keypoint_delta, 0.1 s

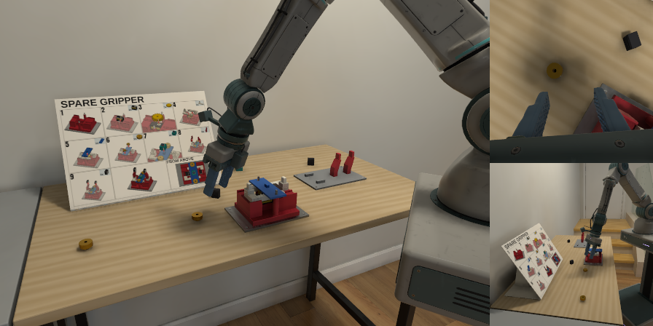R -66 325 725, -29 95 14, 51 3 86, 52. Base. Camera 415, 0 34 94, 100 -1 0

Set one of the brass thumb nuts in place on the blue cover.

R470538496505500488483496499 B500500500
